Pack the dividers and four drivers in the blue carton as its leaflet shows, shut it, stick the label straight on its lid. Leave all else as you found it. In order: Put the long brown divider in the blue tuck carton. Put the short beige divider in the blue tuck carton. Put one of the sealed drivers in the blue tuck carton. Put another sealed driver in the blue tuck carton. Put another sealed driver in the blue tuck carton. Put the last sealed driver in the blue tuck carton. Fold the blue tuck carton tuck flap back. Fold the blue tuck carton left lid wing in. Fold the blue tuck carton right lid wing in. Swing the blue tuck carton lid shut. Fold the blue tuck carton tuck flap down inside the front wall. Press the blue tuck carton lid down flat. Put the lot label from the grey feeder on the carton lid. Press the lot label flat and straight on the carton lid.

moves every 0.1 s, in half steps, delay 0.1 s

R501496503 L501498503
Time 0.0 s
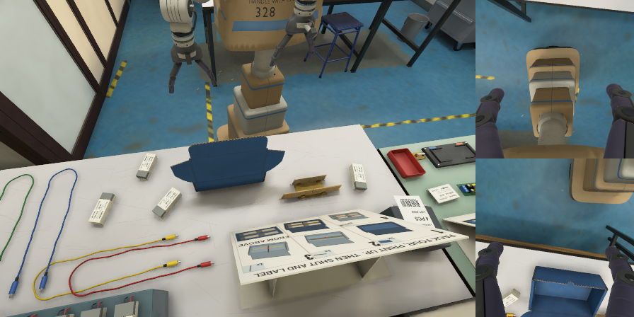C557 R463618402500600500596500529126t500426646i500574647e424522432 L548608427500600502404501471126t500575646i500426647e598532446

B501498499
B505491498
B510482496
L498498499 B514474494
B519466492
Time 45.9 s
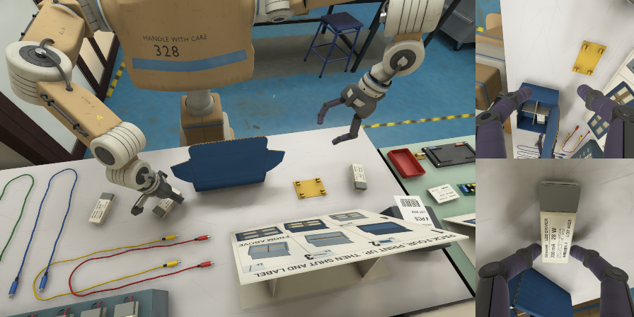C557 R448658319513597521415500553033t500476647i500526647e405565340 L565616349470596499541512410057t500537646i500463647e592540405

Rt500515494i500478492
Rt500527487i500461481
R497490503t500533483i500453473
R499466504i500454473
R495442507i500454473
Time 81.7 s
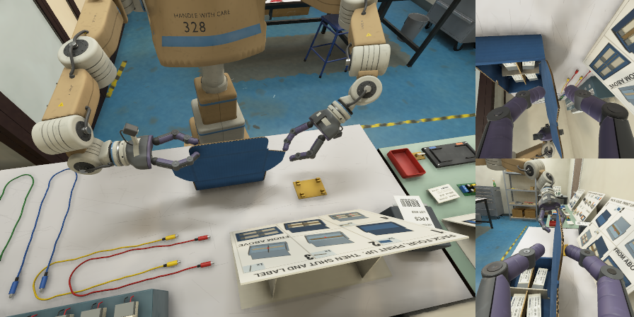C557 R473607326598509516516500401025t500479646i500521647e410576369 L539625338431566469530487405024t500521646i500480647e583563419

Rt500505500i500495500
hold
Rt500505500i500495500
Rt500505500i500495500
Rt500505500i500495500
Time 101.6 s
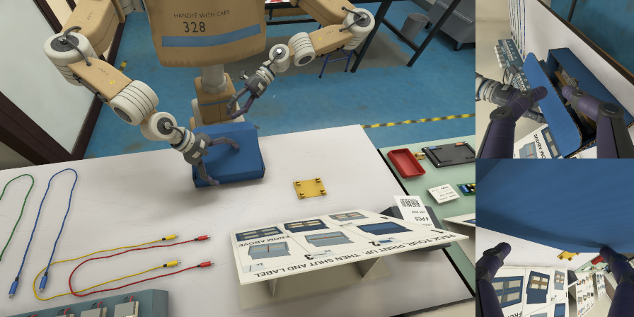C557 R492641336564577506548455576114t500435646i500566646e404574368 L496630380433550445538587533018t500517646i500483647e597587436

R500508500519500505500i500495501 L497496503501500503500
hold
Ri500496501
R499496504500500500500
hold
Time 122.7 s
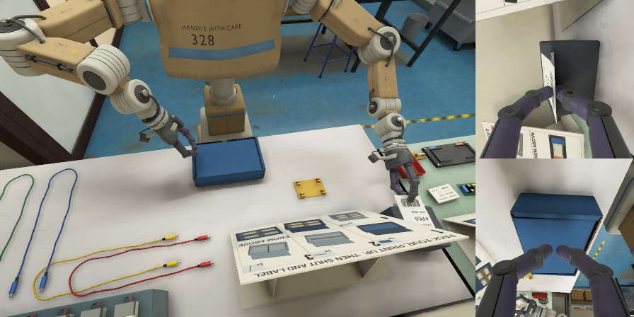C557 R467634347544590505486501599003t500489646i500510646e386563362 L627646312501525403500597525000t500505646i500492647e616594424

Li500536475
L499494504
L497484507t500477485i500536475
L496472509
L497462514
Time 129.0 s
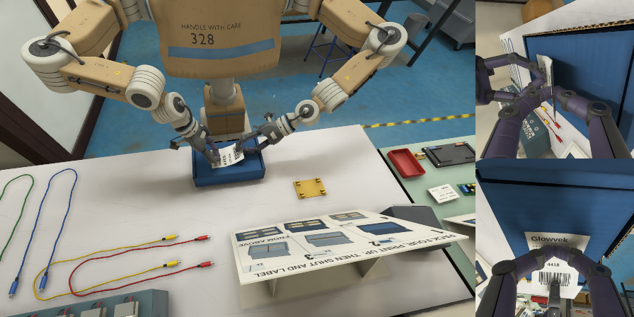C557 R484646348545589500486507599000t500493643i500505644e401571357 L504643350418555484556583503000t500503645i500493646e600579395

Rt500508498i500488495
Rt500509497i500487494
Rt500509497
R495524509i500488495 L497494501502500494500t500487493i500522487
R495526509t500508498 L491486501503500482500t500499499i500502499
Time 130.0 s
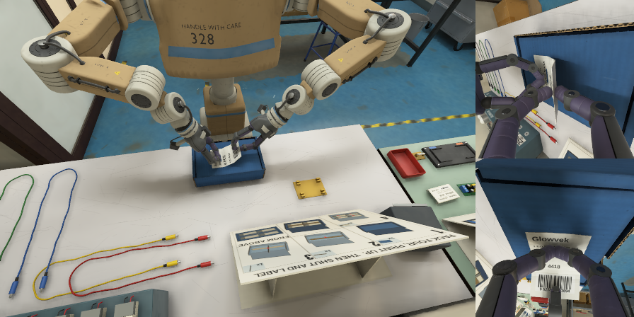C557 R484646348546589499486508599000t500494643i500505644e401571357 L501639350435574486574567507003t500508645i500489646e591567388

Ri500490496 L487480499503498469500t500507501
L493486502502498477500
Rt500506498 L497490501
L502494501500500496500t500499499
L504496501t500498499
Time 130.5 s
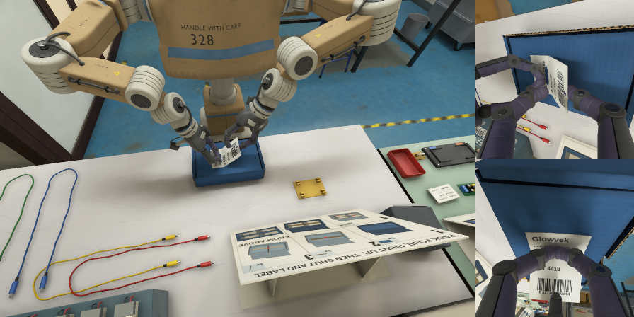C557 R484646348546589500486508599000t500494643i500505644e401571357 L498635350453588487587548511019t500520647i500485647e577556382

Rt500508498i500488495 Lt500497499
Rt500509497i500486494 L504494501
L506490502501500498500t500497500
L506486502501500496500
L507484503501500496500t500497499
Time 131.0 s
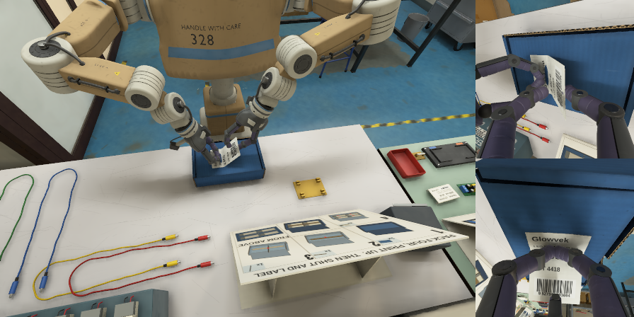C557 R484646348546589500486508599000t500493643i500505643e401571357 L499635350455588487588547510016t500518647i500485647e576555382

L509484504501500496500
Ri500487494 L511482504500500496500
L511480504500500496500t500497498
L513478505500500496500
Rt500509497i500486494 L511478504501500496500t500497497
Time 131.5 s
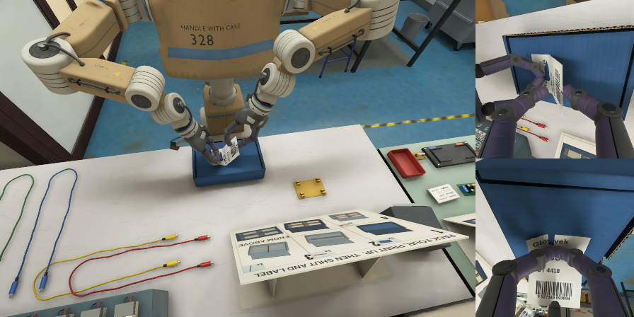C557 R484646348546589500486507599000t500494642i500505643e401571357 L499633350458590488589544511015t500517647i500485647e575552382

Ri500485493 L509478504501500496500t500497497
R492526505 L507482503t500496497
L507484503t500495497
hold
Lt500498499
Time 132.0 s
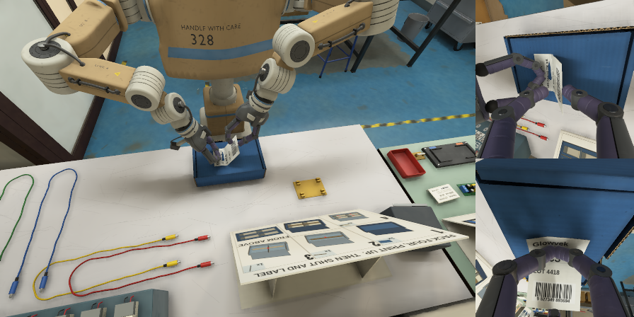C557 R485646348546589500486507599000t500494642i500505643e401571357 L500631350460591489590541511015t500516646i500485647e574550383

Lt500503502i500498500
L485498499498500510500t500508502i500494500
L465496497494500528500
L453508495495500530500
L453528493497500520500
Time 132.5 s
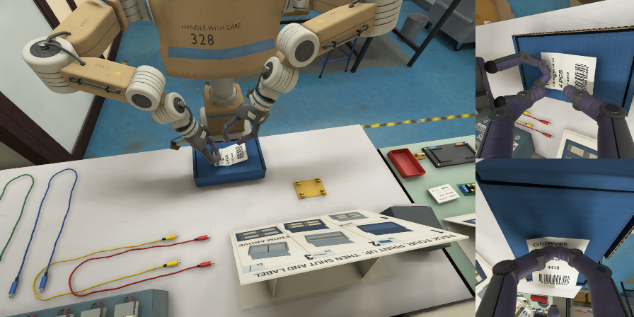C557 R485646348546589500486507599000t500494642i500505643e401571357 L497629350452587487586549510023t500520646i500480647e578553383

L460544493498500510500
L472550496
L484546496
L493536497
L498524499e493510497
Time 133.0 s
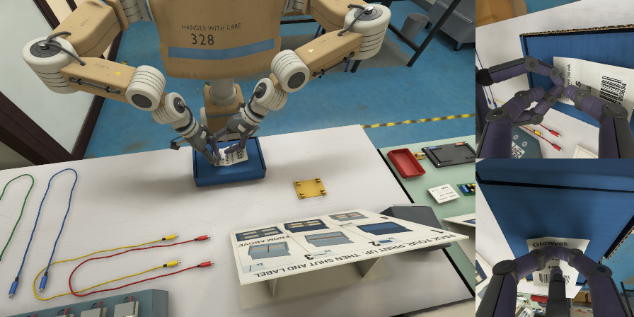C557 R485646348546589500486507599000t500494642i500505643e401571357 L489640348444582486581557510026t500521646i500479647e574564381

Le498504499
L499500502
Lt500501500
hold
hold
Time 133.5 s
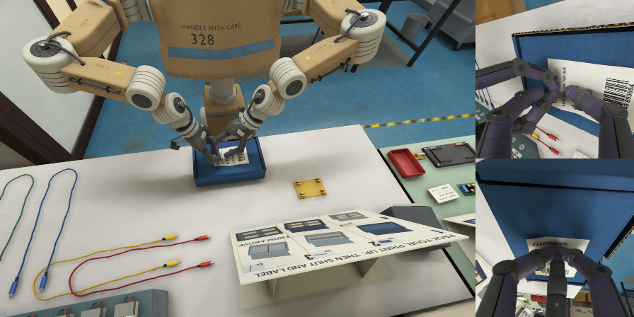C557 R485646348546589500486507599000t500494642i500505643e401571357 L488643348444582486581557510025t500521646i500479647e573566381

hold
L499500502
L502504501t500502500
L514506503
L526504506t500503501
L534502507
L534502507t500506502
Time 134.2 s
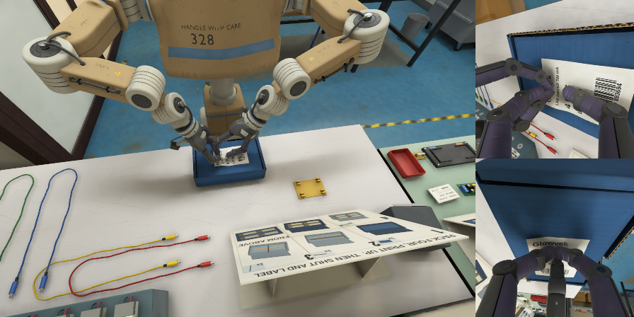C557 R485646348546589500486507599000t500494642i500505643e401571357 L491644348444581486581558509022t500518644i500479647e576566381

L534504507t500507503
L534504507t500509503
L534504507t500511504
L535504505t500513504
L534504507t500513504
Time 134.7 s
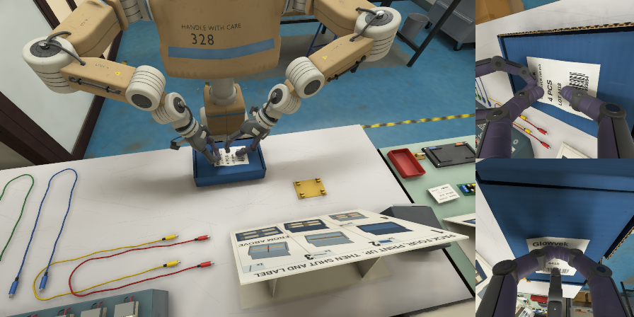C557 R485646348546589500486507599000t500494642i500505643e401571357 L500643350444581486581558509021t500516645i500479647e583566384

L532504506t500514503
Lt500514503
L509506504t500514503
L503506503t500514503
Lt500515503
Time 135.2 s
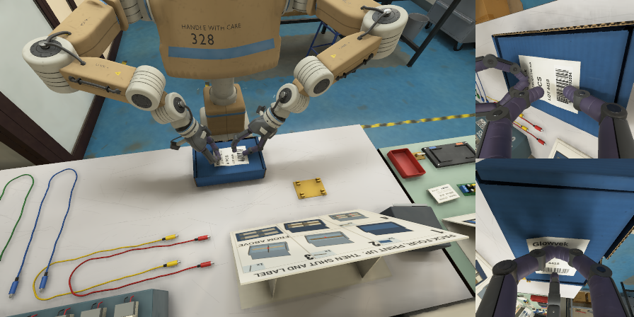C557 R485646348546589500486507599000t500494642i500505643e401571357 L504643350443581486581558509023t500519645i500479647e588566386

Ri500486494 L503502503
R486522503t500504499i500492497 L505484504t500516503
R480514503t500495502i500502501 L510464508
R473498503t500491503i500509503 L522446521
R469478503t500490504i500510504 L535436537t500494499
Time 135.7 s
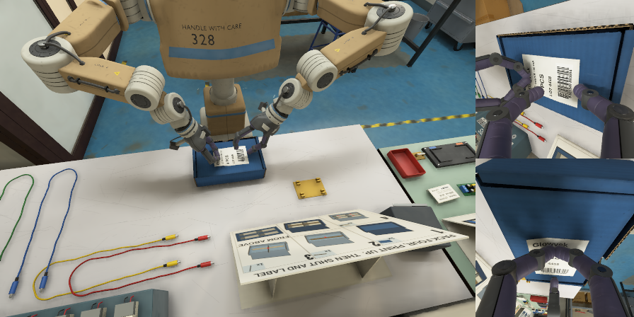C557 R483646348545589501486507599000t500493643i500506644e400571357 L506639351444582486581558510038t500534648i500479647e589564387

R469452509t500491503i500510503 L544436547t500489498
R463434518t500496501i500505501 L546440548t500489498e548458542
R454426531t500499500i500501500 L538450540
R449428538t500501500 L525464529
R457444533 L511480515
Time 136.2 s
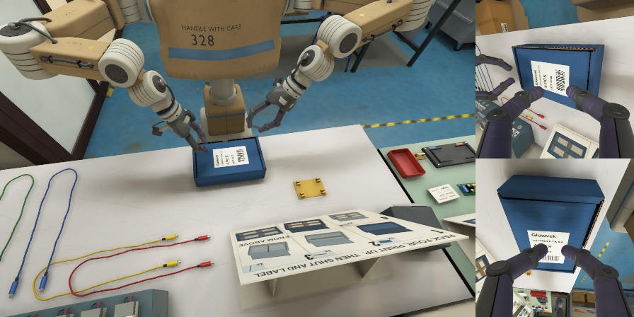C557 R473632352545589500486507599016t500483646i500516647e391564360 L517624361444582485581558509027t500522646i500479647e602554397

R468462522
R482478512
hold
hold
hold
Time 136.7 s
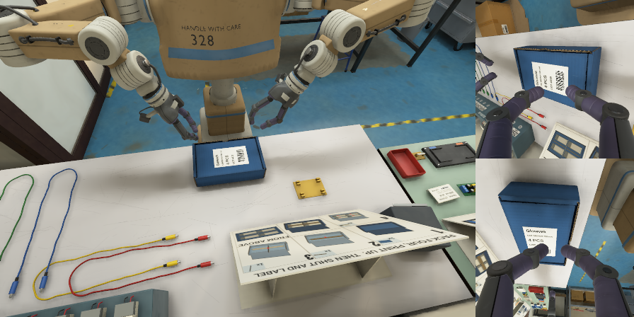C557 R468626356544590501486506599015t500484646i500515647e384559363 L517623362444582486581557510027t500522646i500479647e603553398

hold
hold
R501498503
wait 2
R497496503t500499500i500501500 L502496505t500501500i500499500
R481488510t500487500i500513500 L516488515t500513500i500487500
R465480519t500476500i500524500 L530480527t500524500i500476500
R455474523t500467500i500534500 L538474534t500533500i500466500
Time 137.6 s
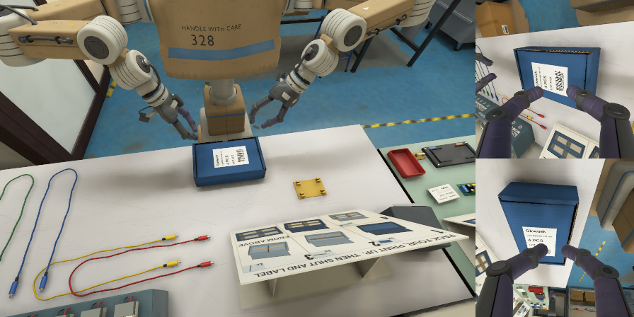C557 R466625357544590501486506599021t500480646i500518647e383559364 L519622363444582486581557509033t500526646i500476647e604552399

R451472522t500464499i500537499 L539474537t500537499i500462499
R453472521t500467500i500537499 L538474534t500528500i500469499
R454474519t500480500e457484533 L541474533t500517499
R457476518t500491500 L538476530
R462480515t500495499 L532480527
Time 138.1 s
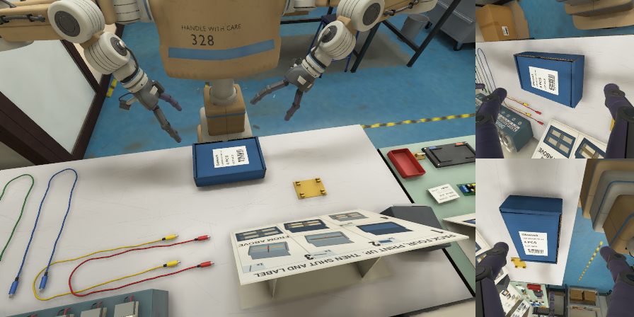C557 R454618362545589500486506599124t500430647i500571647e371555372 L529616371444581485581558509126t500573646i500427647e614550411

R477488510 L519488518
Rt500499499 Lt500499500
L499498502t500499500
L499498502
hold
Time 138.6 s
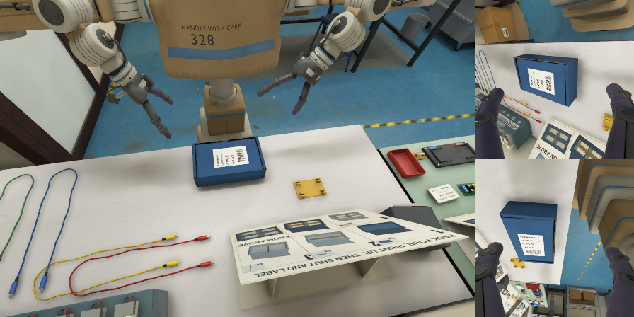C557 R449616363544590501486506599126t500426646i500574646e366555377 L534613375444582486581558510126t500574646i500426647e617550417

hold
hold
hold
hold
hold
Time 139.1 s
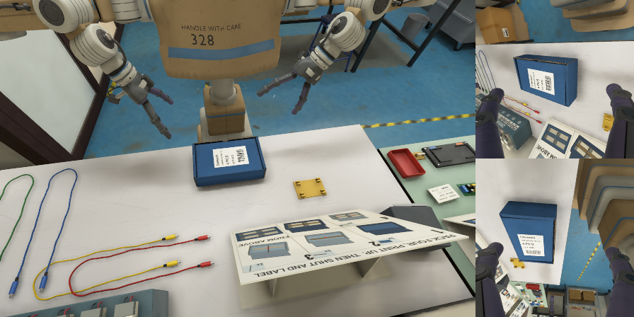C557 R449616364544590501486506599126t500426646i500574646e366554377 L534613375444582486581557510126t500574646i500426647e617550417

hold
hold
hold
hold
hold
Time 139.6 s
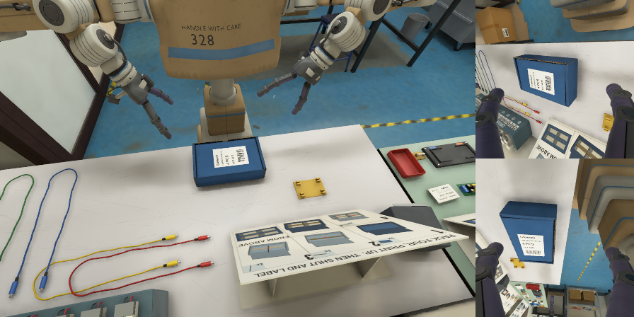C557 R449616363544590501486506599126t500426646i500574646e366554376 L534613375444582486581557510126t500574646i500426647e617550417

done
